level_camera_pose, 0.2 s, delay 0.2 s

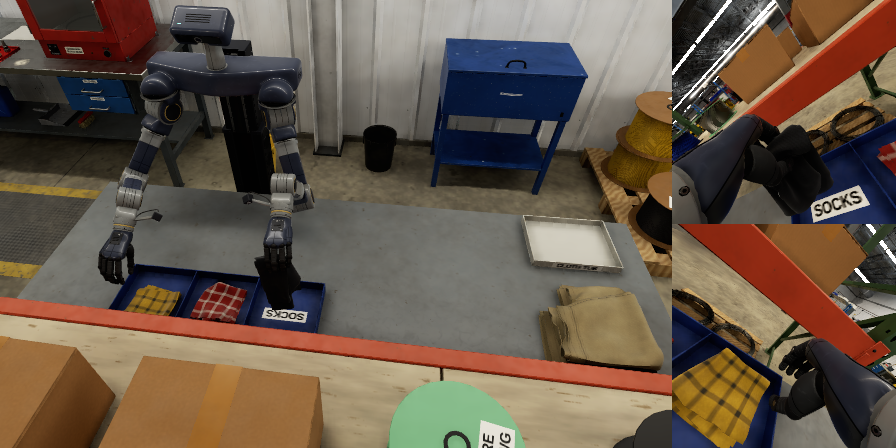R -665 1049 857, -5 95 -30, -14 -31 -94, 40, tips 15 19 125, 21 74 126, 4 74 126, -13 75 122, -27 77 110. L -193 959 813, -3 92 -38, 6 38 92, 5, tips 16 -41 122, 21 -61 125, 4 -60 125, -13 -56 121, -28 -57 109. Base. Camera 1183, -1 70 71, 100 2 0
R334762464495595470486469406040t500500500i500500500m500500500r500500500l500500500 L452740453497592462506538592005t500500500i500500500m500500500r500500500l500500500 B500500500

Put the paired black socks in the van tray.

L454741445500591459501541591000t501485494i500512496m500505498l500499500
